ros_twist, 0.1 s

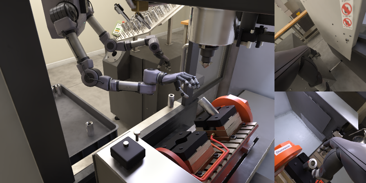R 659 -534 287, 57 -64 -51, 51 -21 83, 56, tips 15 11 124, 24 82 126, 5 83 125, -14 82 122, -36 83 110. L 628 90 114, -7 -12 -99, -83 -54 13, 96, tips 15 12 123, 26 -105 124, 5 -106 125, -16 -106 122, -40 -102 103. Base. Camera 392 -1325 751, 2 86 -50, 100 -3 -1

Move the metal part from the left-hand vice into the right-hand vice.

right_twist: {linear: {x: 0.005, y: 0.003, z: 0.003}, angular: {x: 0.00, y: 0.00, z: 0.00}}
right_gripper: {position: 0.057}
right_thumb: {thumb_x: 0.000, thumb_y: 0.000, thumb_z: 0.000}
right_index: {index_x: 0.000, index_y: 0.000, index_z: 0.000}
right_middle: {middle_x: 0.000, middle_y: 0.000, middle_z: 0.000}
right_ring: {ring_x: 0.000, ring_y: 0.000, ring_z: 0.000}
right_little: {little_x: 0.000, little_y: 0.000, little_z: 0.000}
left_twist: {linear: {x: 0.000, y: 0.000, z: 0.000}, angular: {x: 0.00, y: 0.00, z: 0.00}}
left_gripper: {position: 0.096}
left_thumb: {thumb_x: 0.000, thumb_y: 0.000, thumb_z: 0.000}
left_index: {index_x: 0.000, index_y: 0.000, index_z: 0.000}
left_middle: {middle_x: 0.000, middle_y: 0.000, middle_z: 0.000}
left_ring: {ring_x: 0.000, ring_y: 0.000, ring_z: 0.000}
left_little: {little_x: 0.000, little_y: 0.000, little_z: 0.000}
cmd_vel: {linear: {x: 0.000, y: 0.000}, angular: {z: 0.00}}
